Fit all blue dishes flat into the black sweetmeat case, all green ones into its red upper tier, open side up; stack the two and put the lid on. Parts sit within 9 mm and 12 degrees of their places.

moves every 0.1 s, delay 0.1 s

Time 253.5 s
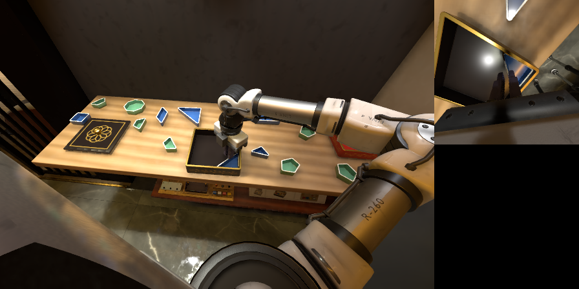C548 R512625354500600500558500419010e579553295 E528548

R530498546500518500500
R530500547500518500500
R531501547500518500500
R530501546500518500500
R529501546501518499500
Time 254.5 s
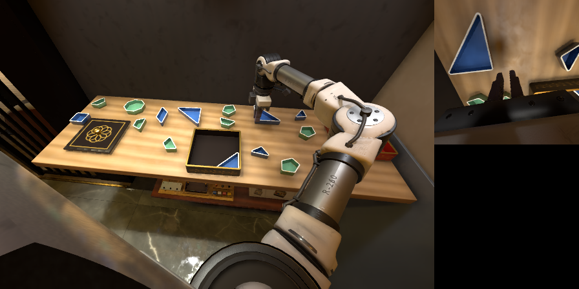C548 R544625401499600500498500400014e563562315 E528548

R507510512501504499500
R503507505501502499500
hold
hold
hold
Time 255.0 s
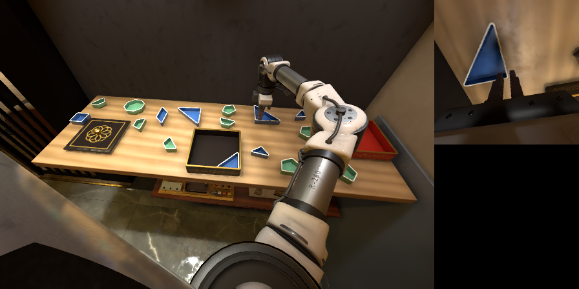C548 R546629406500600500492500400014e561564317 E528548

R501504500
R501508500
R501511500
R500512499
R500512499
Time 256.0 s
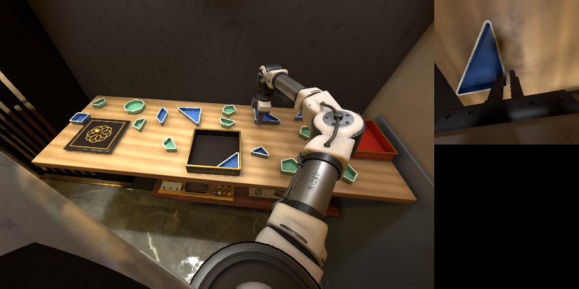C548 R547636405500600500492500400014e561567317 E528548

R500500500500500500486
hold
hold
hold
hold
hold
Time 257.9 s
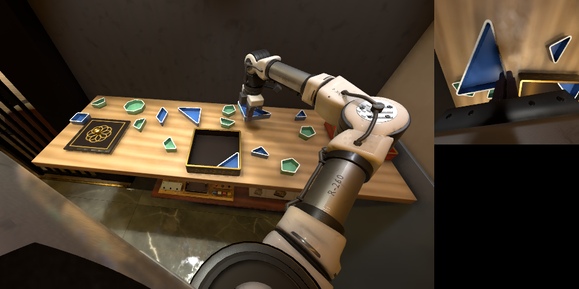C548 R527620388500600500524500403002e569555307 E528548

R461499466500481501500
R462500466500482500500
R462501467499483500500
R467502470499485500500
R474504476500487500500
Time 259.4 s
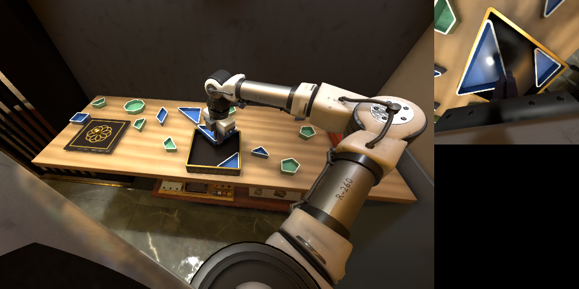C548 R501624364500600500564500423002e569553306 E528548

R500505500
R500505500
R500505500
R500505501
R500505501
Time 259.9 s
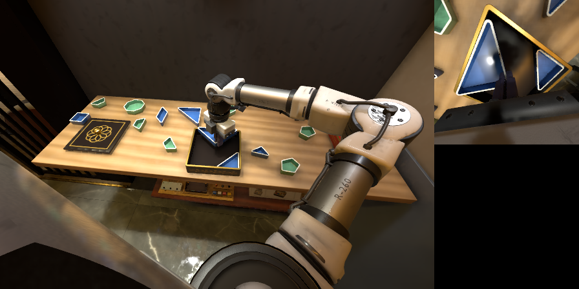C548 R501627364500600500564500423002e569555307 E528548

R500505500
R500505500
R500505501
R500506501
R500506501
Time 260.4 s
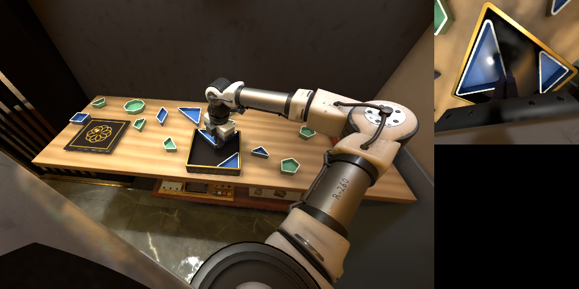C548 R501630364500600500564500423002e569556307 E528548

R500505501
R500505501
R500505501
R500505501
R500504500
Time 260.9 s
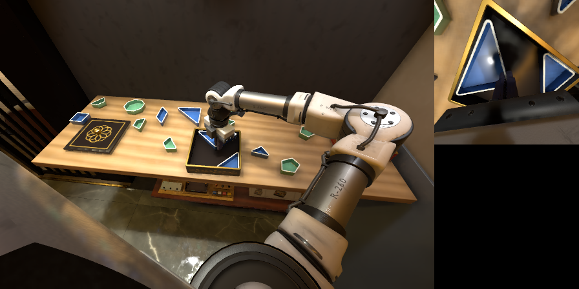C548 R501633365500600500564500423002e569558308 E528548

hold
hold
R500501500500500500514
R500501500500500500507
hold
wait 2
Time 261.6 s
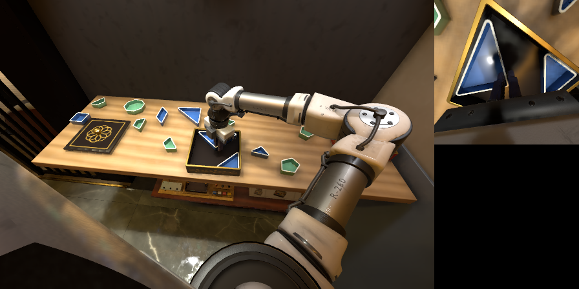C548 R501634365500600500564500423014e569558308 E528548

hold
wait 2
R500496500
R500490500
R500483500
R503479500500501500506
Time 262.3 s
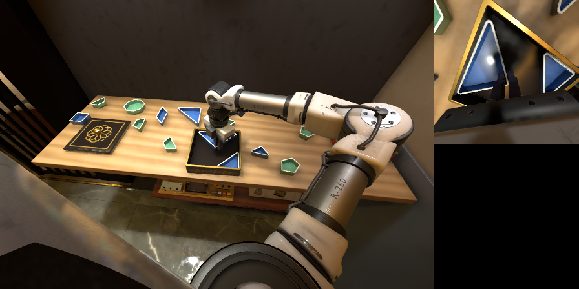C548 R501631365500600500564500423009e569556307 E528548

R519483499500503500500
R538489499500506500500
R548494498499507500500e523500473
R550497498499508500500e522502473
R548499499500508500500e519501474
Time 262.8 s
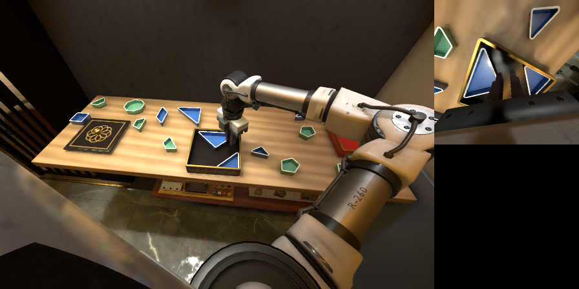C548 R517624364500600500557500418015e578554296 E528548

R546500501500507500500e516500476
R539503501500506500500e512503482
R530506500500505499500e509505487
R519508500500504499500e506505492
R510508500e503504497
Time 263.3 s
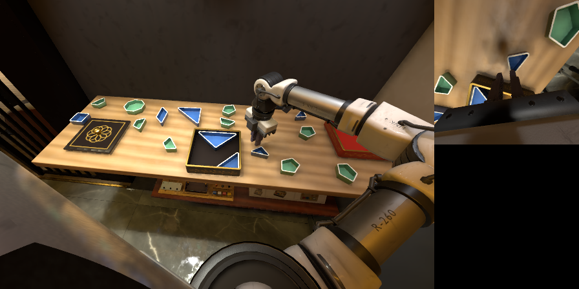C548 R538626364500600500547500412015e584556287 E528548

R503506500e501502499
hold
R500500500
hold
R500501500
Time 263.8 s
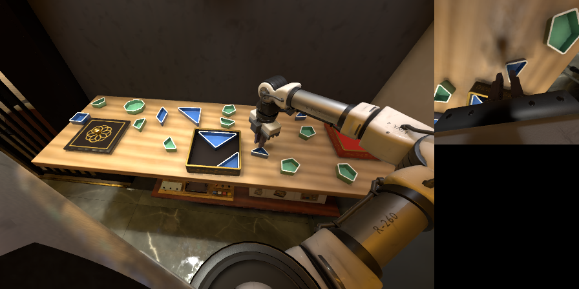C548 R539627364500600500546500411015e584556287 E528548

R500505500
R500509499
R500512499
R499513500
R499512500
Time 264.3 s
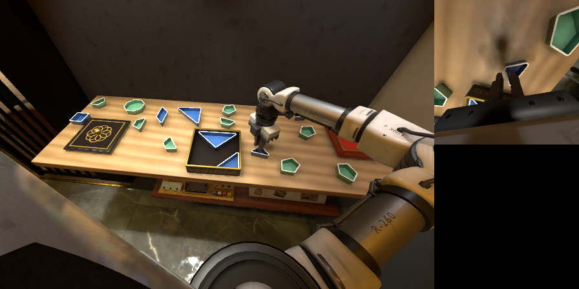C548 R539632364500600500546500411015e585558288 E528548

R500511500
R501507500
R501504500
hold
R500501500
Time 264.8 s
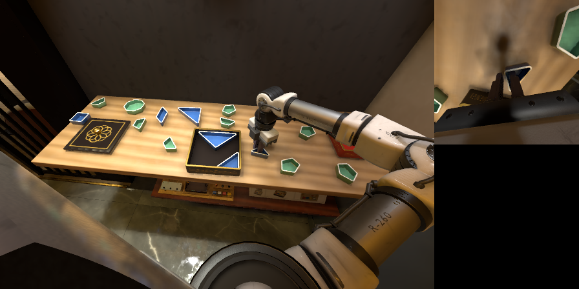C548 R539636364500600500546500411015e585560288 E528548

R500500500500500500485
hold
hold
R500500500
hold
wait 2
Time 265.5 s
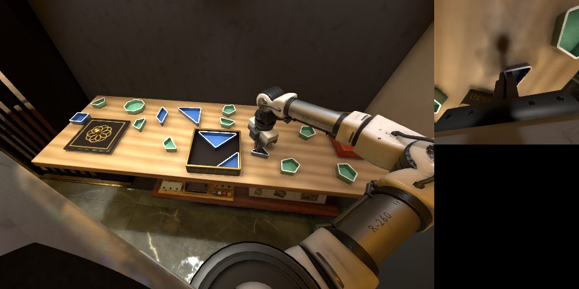C548 R539636364500600500546500411002e585560288 E528548

hold
R500497500
R500491500500499500500
R499479500500497500500
R497469500500493500500
R494470501500488500500
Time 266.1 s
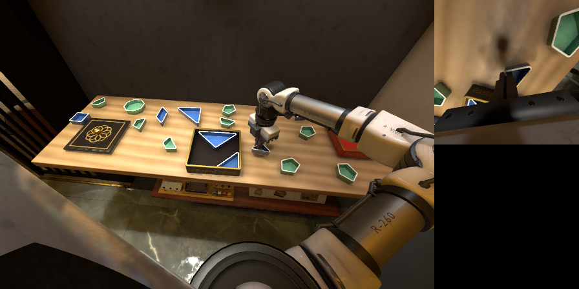C548 R539628364500600500551500414002e584556287 E528548

R492476501500483500500
R490485501500481500500
R490491501500481500500
R489495502500481500500
R490498502500481500500
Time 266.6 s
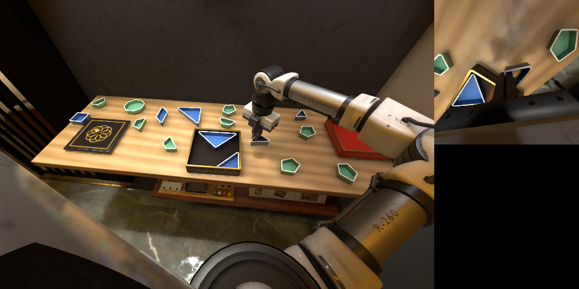C548 R533620365500600500577500436002e583554289 E528548

R490499502500481500500
R490500501500481500500
R490500501500481500500
R490500501500481500500
R490500501500481500500
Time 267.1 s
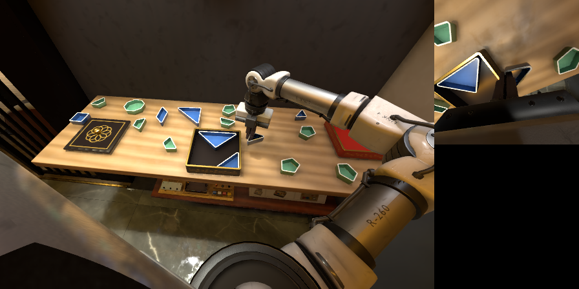C548 R528619365500600500595500468002e581555292 E528548

R490500501500481500500
R490500501500481500500
R489500501500481500500
R490500501500481500500
R490501501500481500500
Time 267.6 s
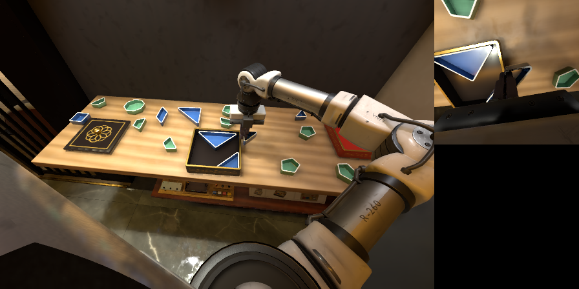C548 R523619366500600500600500503002e579557296 E528548

R490501501500481500500
R490500501500481500500
R490500501500481500500
R490500501500481500500
R490501501500481500500
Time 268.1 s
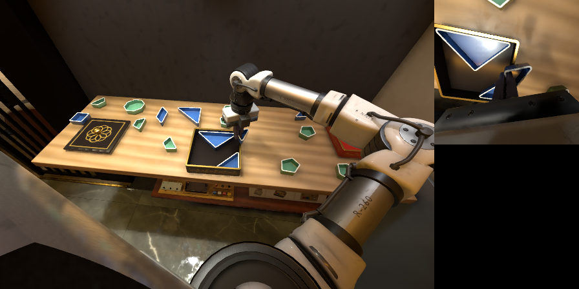C548 R517620366500600500592500539002e577559299 E528548

R491501501500482500500
R492502501500484500500
R493504501500487500500
R495506501500491500500
R497506500500494500500
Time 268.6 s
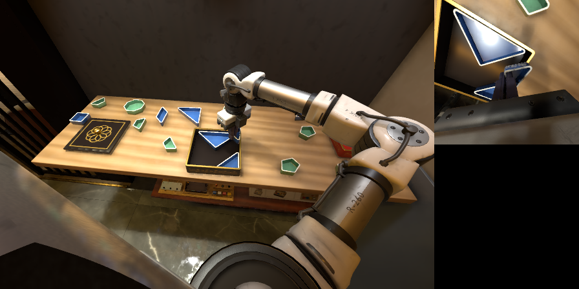C548 R513622367500600500578500562002e576561302 E528548

hold
R499501500
hold
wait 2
R500501500
R500502501
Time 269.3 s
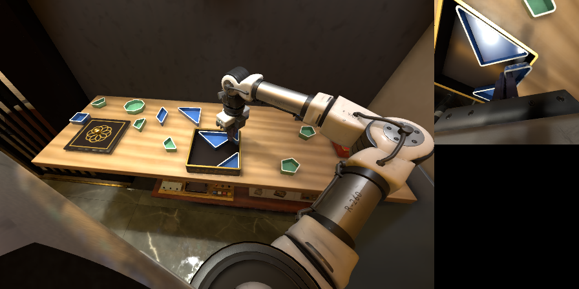C548 R512623367500600500577500564002e576561302 E528548

R500504501
R500505500
R500506500
R500506500
R500505500
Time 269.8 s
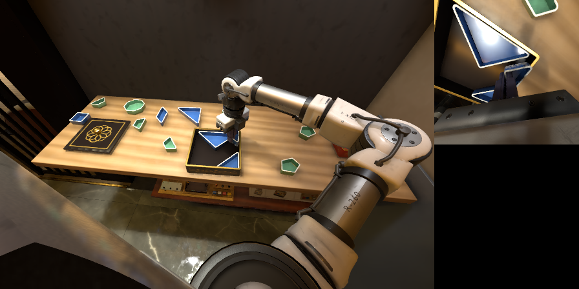C548 R512625367500600500577500564002e576563302 E528548

R500505500
R500506500
R500506500
R501505500e500506501
R501505501
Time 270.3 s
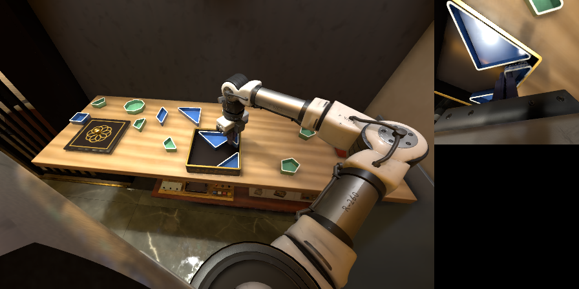C548 R512628367500600500577500564002e576565303 E528548

R501505502
R501505502
R501505501
R501505502
R501505502
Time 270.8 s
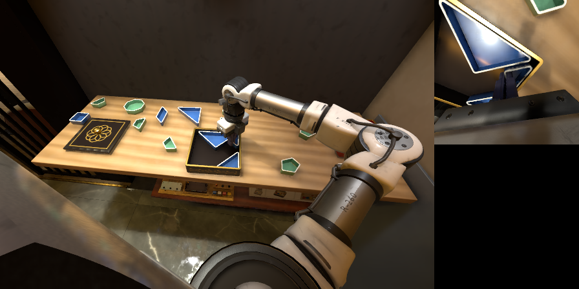C548 R513631368500600500577500564002e576566303 E528548

R501505501
R500505500
hold
hold
hold
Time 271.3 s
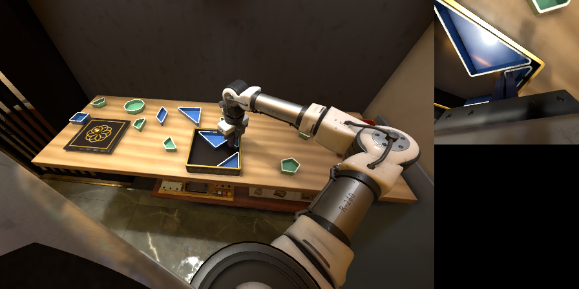C548 R513633368500600500577500564002e576567303 E528548

R501500500500499500514
R501500500499499500508
hold
hold
hold
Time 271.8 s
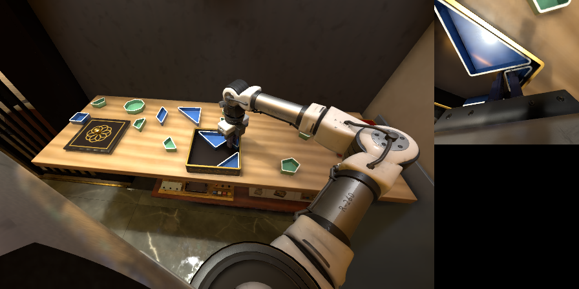C548 R513633368500600499576500564010e576567303 E528548

hold
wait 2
R500495499
R500490499
R499483500
R497480503500502500505
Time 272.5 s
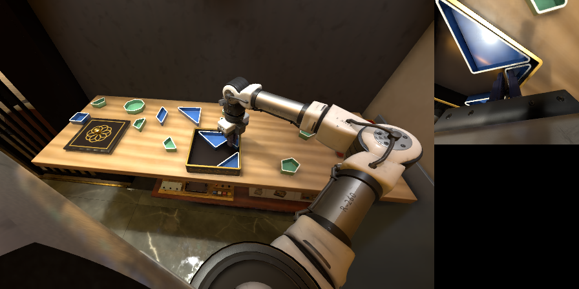C548 R513629368500600500576500564010e576565303 E528548

R488483513500507500500
R478489525500513500500
R473496532500517500500
R472500534500518500500
R473501534501517500500
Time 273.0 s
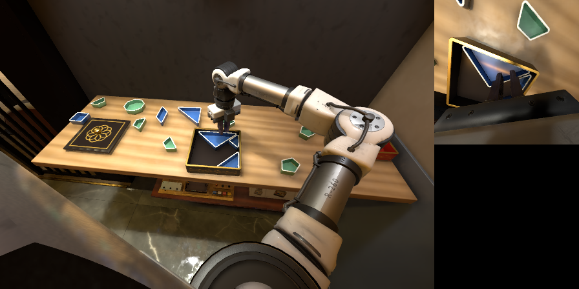C548 R502624381500600499590501544015e563563315 E528548

R473501533501517500500
R472500533501517500500
R471499533501518500500
R471500532501517500500
R472501531500516500500
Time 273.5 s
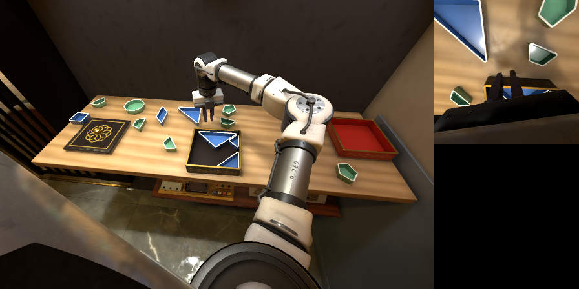C548 R487624399499600500599501514015e542564327 E528548

R477504527500514500500
R482507521501511500500
R489508513501507500500
R494508507501504500500
R498506503
